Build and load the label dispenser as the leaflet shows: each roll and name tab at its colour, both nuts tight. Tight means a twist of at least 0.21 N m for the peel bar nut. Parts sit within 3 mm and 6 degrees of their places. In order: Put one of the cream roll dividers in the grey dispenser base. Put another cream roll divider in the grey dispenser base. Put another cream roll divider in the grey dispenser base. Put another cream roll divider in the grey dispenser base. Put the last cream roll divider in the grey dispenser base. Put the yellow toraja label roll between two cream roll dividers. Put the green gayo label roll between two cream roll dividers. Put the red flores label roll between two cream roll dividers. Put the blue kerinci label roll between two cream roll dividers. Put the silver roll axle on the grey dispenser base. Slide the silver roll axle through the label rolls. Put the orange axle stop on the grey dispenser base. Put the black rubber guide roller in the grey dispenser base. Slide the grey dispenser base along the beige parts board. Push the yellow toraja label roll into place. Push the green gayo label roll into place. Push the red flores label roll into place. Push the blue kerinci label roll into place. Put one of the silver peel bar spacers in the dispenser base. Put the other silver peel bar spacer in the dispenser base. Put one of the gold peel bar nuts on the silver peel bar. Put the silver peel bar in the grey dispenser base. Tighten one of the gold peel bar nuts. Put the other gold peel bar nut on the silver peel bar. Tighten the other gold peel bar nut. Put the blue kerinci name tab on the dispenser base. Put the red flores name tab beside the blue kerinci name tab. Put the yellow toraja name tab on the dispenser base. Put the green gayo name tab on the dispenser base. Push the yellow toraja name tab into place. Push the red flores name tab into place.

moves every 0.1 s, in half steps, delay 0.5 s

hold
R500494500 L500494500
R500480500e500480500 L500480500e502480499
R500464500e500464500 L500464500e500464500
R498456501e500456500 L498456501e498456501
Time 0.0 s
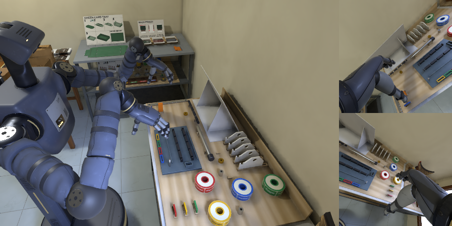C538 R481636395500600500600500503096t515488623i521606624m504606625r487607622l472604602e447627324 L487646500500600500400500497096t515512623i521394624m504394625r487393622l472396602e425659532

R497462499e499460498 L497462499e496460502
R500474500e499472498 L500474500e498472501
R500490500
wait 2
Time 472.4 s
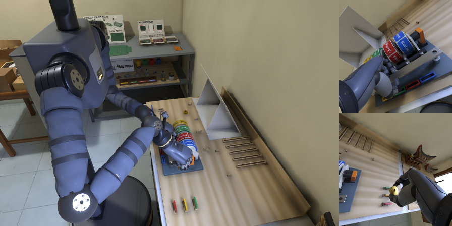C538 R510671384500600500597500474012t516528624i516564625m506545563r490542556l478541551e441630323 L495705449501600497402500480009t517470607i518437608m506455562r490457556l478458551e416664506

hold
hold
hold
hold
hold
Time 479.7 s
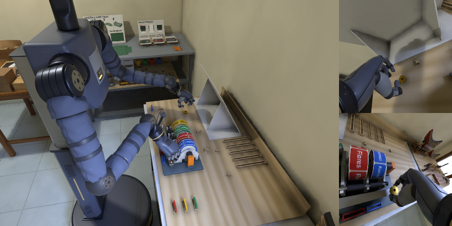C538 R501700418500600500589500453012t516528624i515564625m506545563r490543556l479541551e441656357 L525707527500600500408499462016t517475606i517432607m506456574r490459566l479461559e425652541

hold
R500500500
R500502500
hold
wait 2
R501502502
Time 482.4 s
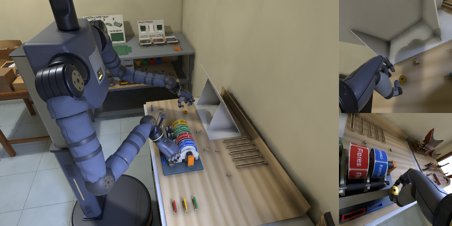C538 R501702418500600501589500454011t516528624i515564625m506545563r490543556l479541551e441656357 L525707527500600500408499462016t517475606i517432607m506456574r490459566l479461559e425652541

R500502500
hold
R500502500
hold
hold
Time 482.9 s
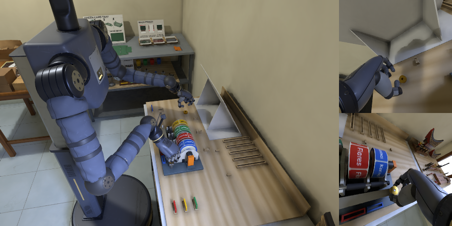C538 R501703418500600500589500453011t516528624i515564625m506545563r490543556l479541551e440656357 L525707527500600500408499462016t517475606i517432607m506456574r490459566l479461559e425652541

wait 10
Rt501504499i501496499m500500501r500500501l500500501
Rt500496500i500504500m500500502r500499502l500499502
Rt498495500i501505500m500500503r500499503
Rt493497500i507503500l500499502
Rt487502500i512498500m500500502r500500502
Rt485507500i514493500m500500502l501500502
Rt490508500i510492500r500500501
Rt498509500i502492499m500500502r500500501
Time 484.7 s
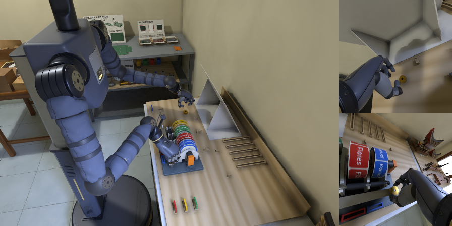C538 R501703418500600500589500454014t516526624i516566626m506545564r490542557l479541552e440656357 L525706527500600500408499462016t517475606i517432607m506456574r490459566l479461559e425652541

Rt505510499i496490498r500500501
Rt508510499i493489497
Rt509507499i495493498r500500501l500500501
Rt509506499i495494498
Rt510506499i495494498m500500501
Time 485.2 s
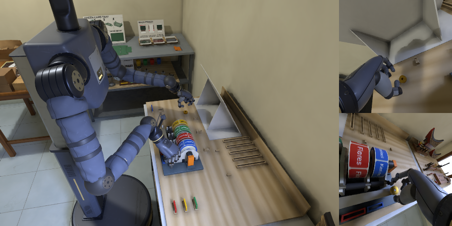C538 R501703418500600500589500454008t499531624i532562626m506545567r490542560l479540555e440656357 L525706527500600500408499462016t517475606i517432607m506456574r490459566l479461559e425652541

Rt510506499i494494498
Rt512507498i494494497
Rt512508498i493494497
Rt512509497i494493497
Rt511510497i495491497
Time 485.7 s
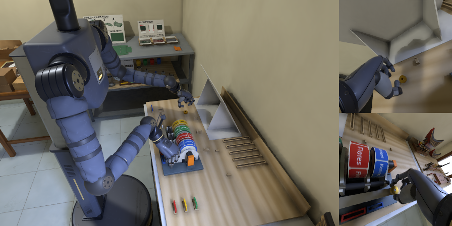C538 R501703418500600501589500454004t502532624i527559626m506545569r490542561l479540556e440656357 L525706527500600500408499462016t517475606i517432607m506456574r490459566l479461559e425652541

hold
Rt504500500i497501500r500499501
Rt503497500i499504500
Rt501496500i499505500
Rt496497500i504503500
